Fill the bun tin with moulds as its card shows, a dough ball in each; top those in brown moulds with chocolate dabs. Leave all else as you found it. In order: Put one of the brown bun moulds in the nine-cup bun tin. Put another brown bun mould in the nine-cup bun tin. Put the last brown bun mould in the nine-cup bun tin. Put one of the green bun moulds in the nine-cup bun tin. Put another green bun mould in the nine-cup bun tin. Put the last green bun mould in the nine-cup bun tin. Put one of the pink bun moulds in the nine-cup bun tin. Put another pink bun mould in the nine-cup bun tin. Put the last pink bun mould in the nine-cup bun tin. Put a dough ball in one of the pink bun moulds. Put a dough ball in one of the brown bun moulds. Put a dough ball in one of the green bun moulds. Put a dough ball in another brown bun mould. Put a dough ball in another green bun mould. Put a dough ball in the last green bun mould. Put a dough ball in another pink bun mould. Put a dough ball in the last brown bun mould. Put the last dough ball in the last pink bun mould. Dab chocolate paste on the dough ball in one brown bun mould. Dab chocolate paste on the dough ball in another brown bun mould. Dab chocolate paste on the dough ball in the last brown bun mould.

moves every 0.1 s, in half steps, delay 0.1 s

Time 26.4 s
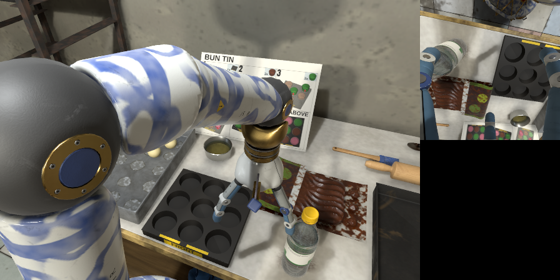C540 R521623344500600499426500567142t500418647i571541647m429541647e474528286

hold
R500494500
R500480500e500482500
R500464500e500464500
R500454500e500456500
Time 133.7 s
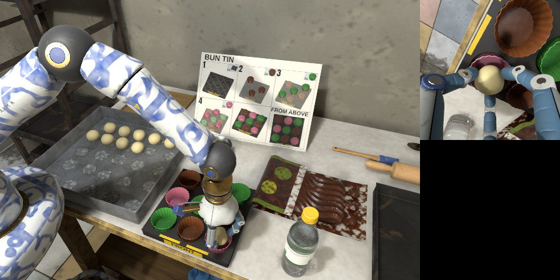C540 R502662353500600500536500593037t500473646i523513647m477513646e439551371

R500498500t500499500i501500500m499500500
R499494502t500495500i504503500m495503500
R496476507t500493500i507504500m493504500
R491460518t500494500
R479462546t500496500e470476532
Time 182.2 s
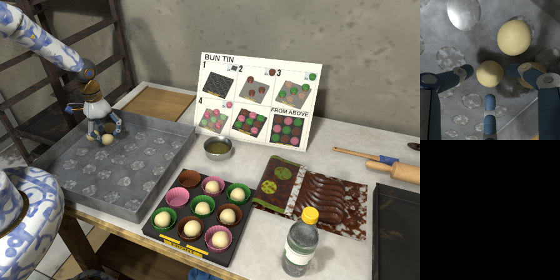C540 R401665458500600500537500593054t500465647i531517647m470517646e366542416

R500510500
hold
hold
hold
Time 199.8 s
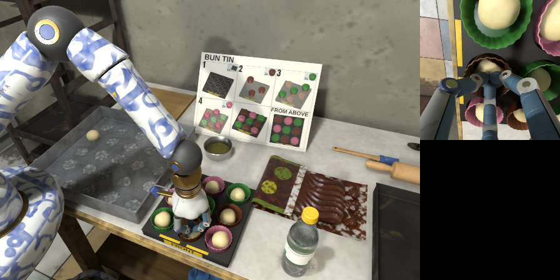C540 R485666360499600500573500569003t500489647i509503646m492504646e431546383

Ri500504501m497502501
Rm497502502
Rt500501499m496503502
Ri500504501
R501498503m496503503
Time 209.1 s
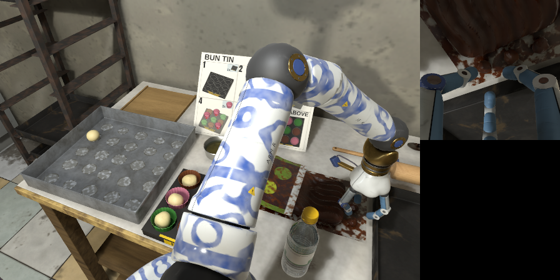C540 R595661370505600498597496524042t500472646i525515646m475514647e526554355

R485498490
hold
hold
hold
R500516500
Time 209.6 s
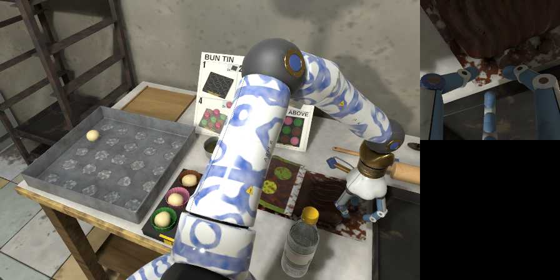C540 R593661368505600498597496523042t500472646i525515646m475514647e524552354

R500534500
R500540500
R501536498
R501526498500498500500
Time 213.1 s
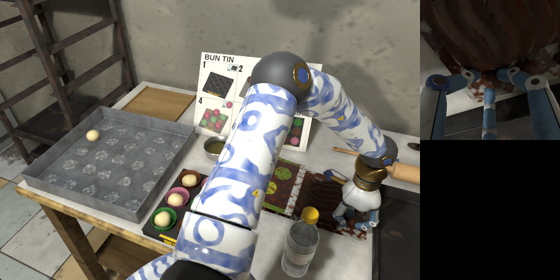C540 R593672368504600498597496524026t500476647i518509647m483509647e528558356

Ri496499499m504499499
Rt500502499i497499499m503500499
Rt500503499i496499499m504500499
hold
Rm503499499
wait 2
Rm503500499
R500500500
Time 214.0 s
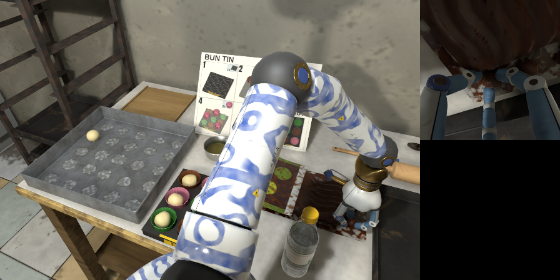C540 R593672368504600498597496524023t500478646i517508647m484508647e528558356

R500492500
R500478500
R500456500500498500500
R496442500t500501501i499501500m501501500e478470491
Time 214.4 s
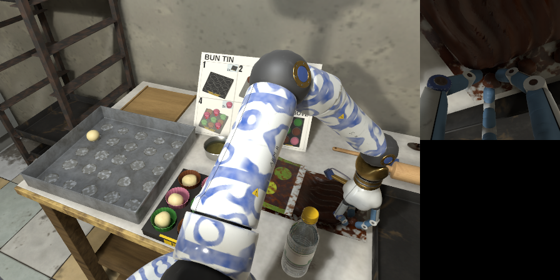C540 R593670368505600498597496524022t500479646i516508647m484508646e527557356

R495458502500498500500t500500501i497500499m502500499e482480495
Rt500501500i496499499m503499499e494494499
Rt500503500i499500500m501501500
Rt500502499i496499498m503500499
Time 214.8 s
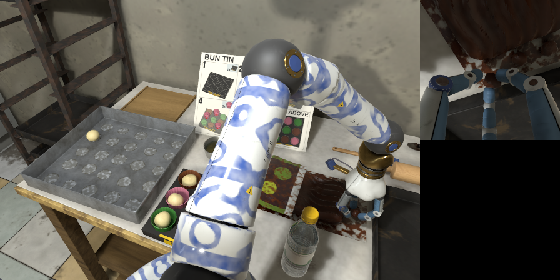C540 R592661368505600498597496525022t500480647i516509647m484508646e524552354

Rt500502499
Rt500501500i499500499m501501500
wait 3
Ri498500500m502500500
hold
hold
Rm502500499
Ri497500499
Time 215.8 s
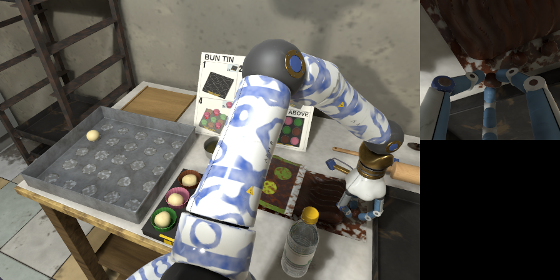C540 R592662368505600498597496525020t500483646i516509647m484509647e524552354

hold
Rm502500499
Ri497499499m503500499
hold
Ri498499499m502500499
hold
Ri497499499
Rm503499499
R500496500i497499499
R498488499i497499499
R493476501
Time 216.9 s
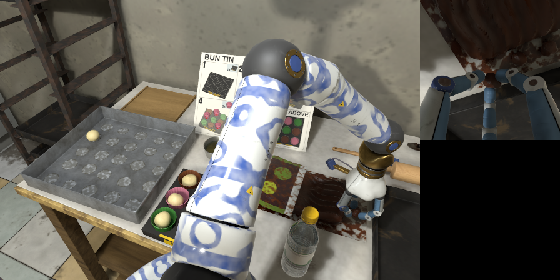C540 R592661368505600498597496525019t500483646i516509647m484508646e524552354

R481464506500498500500i496499499
R463462511500496500500m503500500
R435472518500494500500
R412484527499492502500
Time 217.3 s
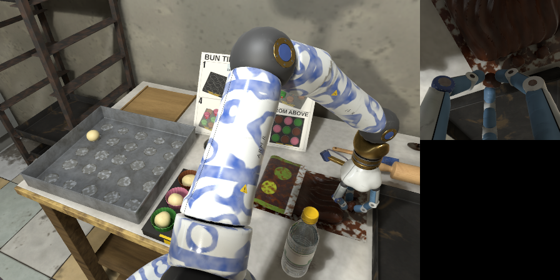C540 R586654370505600499596495527019t500483646i515508647m484509647e519547353

R401492531499490502500m504500499
R400498530501488503500e434478493
R401500528501488503500
R400500530499490502500m504499498
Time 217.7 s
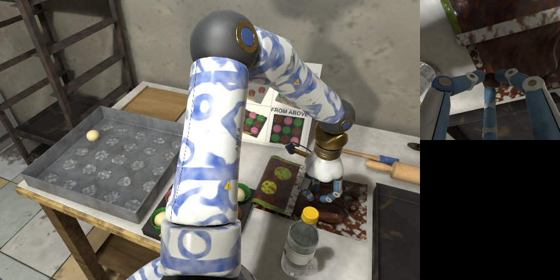C540 R565653376504600499594496535019t500483646i515508647m485509647e505540351

R400500530499490502500
R400500530500488504500i497500498
R400500530500488504500
R402500529499490502500e443494489
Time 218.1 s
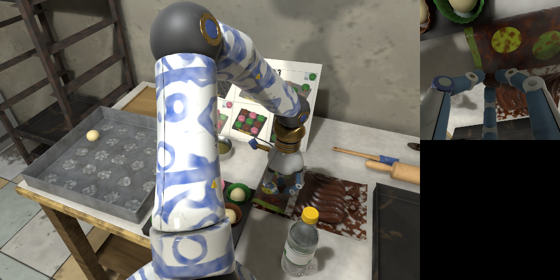C540 R543653383503600500590497543018t500483646i515508647m485508647e492537348

R401500531499490502500e441498488
R400500530501490503500i496500499e446498486
R401500528501490503500m503500499
R400498530501488503500
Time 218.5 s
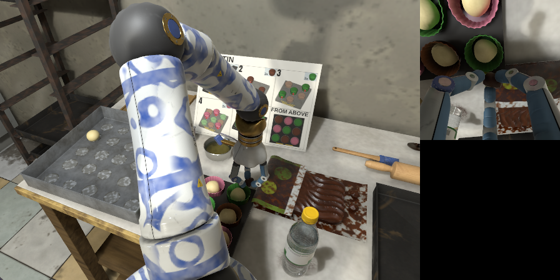C540 R521653389502600500587498549018t500483646i515509646m486508647e480536345

R401500531501488503500
R401500531501490503500
R401500528499490502500i497499499
R401500528499488502500e455514491
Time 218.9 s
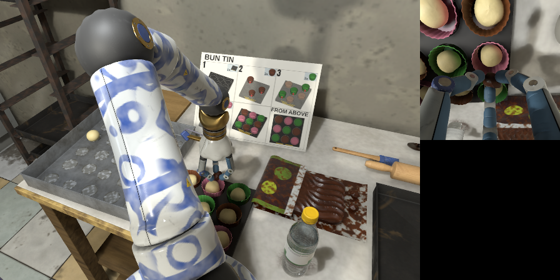C540 R499653396501600500582499557018t500483646i515509646m486508647e470536342

R405504528501490503500e458518494
R416510525501492503500e464520500
R444522517501494503500e477520506
R469526509m502501499
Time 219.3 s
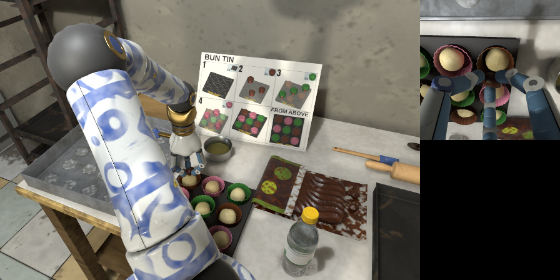C540 R480654401501600500578500562018t500483646i515509646m486508647e460540341

R489514504
Ri497499500
hold
hold
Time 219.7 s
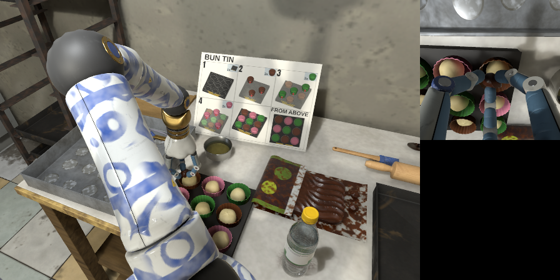C540 R477657402500600500578500563018t500483646i514508647m485509646e459543342

R511512510
R521524520m502499499
R520526519
R512520508i498499498
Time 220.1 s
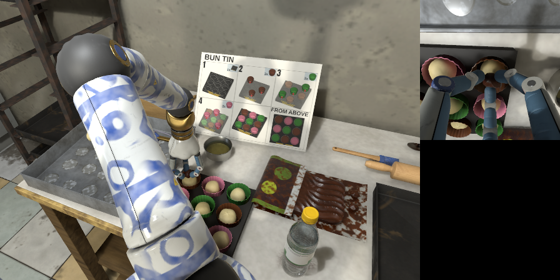C540 R480661405500600500578500563018t500483646i514508647m485509646e460545345

R504512502
R500508500
R500504500i498500499
hold
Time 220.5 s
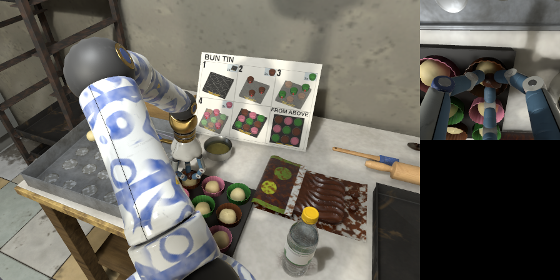C540 R481663405500600500578500563018t500483646i514508646m485508646e460547347

Rm503500500
Ri499501500
Rt500497500i502503500m499501500
R501500498t500491500i508506500m493505500
R502500496t500491500i510507499m491506499
R501498494i508505500m492505500
R501498494i504502501m496502500
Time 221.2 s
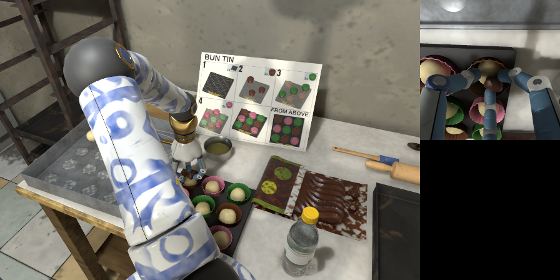C540 R481663405500600500578500563031t500475646i520512646m481512646e460547347

R501498494
R501498494t500498501i501499501m498500501
R501496494
R501496494m498500501
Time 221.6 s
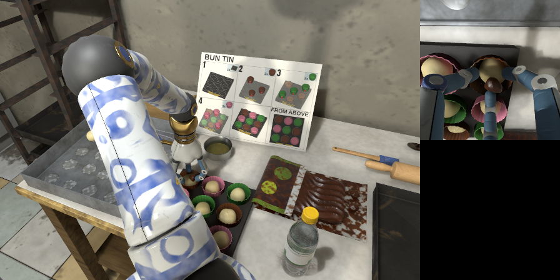C540 R481663404500600500578500563037t500474646i524514647m478514646e461546346

Rt500499500m499500500
Ri499500500
hold
Rm501500500
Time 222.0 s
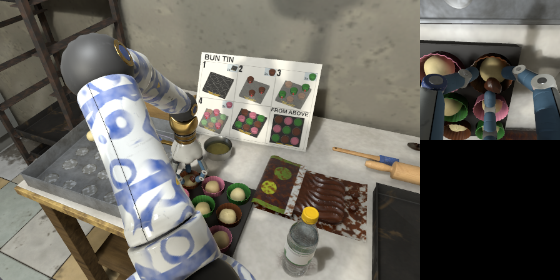C540 R481662403500600500578500563039t500473647i524513647m476514647e461545346

hold
hold
hold
hold
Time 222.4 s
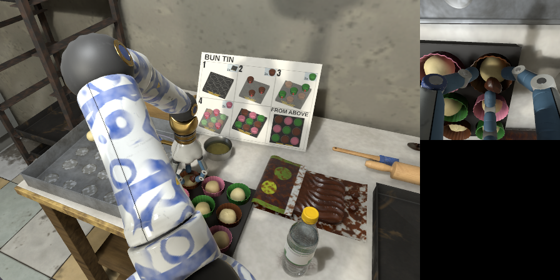C540 R481662403500600500578500563038t500473647i523513647m477513647e461545346

Rm499500500
hold
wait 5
R496496503
R491494504
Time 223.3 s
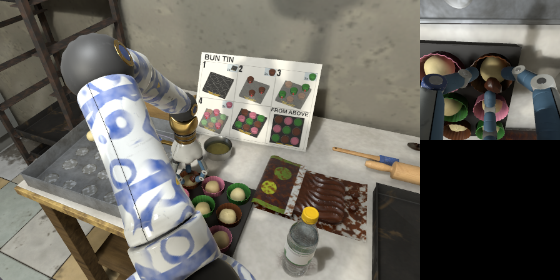C540 R481662403500600500578500563038t500473647i523513647m477513646e461545346

R487496507
R489498508t500501500
R493498505
Rm501500500
